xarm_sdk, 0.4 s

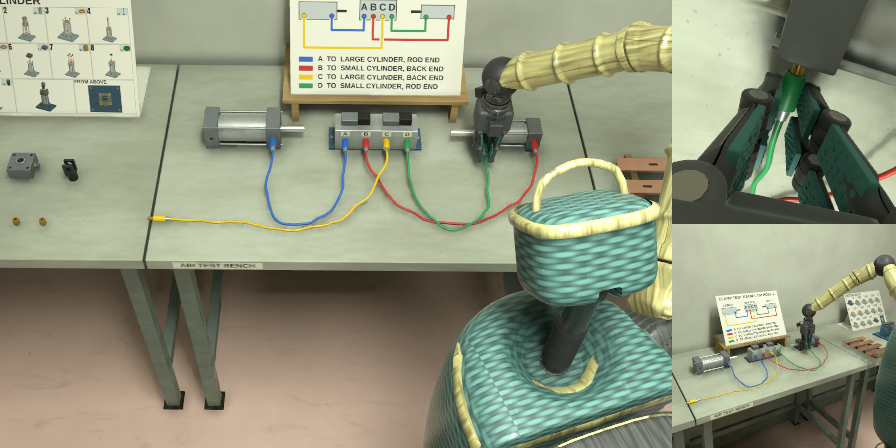R 758 -279 53, 0 0 -100, -32 -95 0, 14. Base. Camera -388 500 1476, 58 -20 -79, -32 -95 1
arm.set_servo_cartesian([758.3, -278.7, 52.8, 180.0, 0.3, -18.4])
arm.set_gripper_position(109)
base.move(0.0, 0.0, 0.0)

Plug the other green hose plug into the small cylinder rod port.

arm.set_servo_cartesian([773.3, -283.5, 52.6, 180.0, 0.1, -18.4])
arm.set_gripper_position(0)
base.move(0.1, 0.0, 0.0)
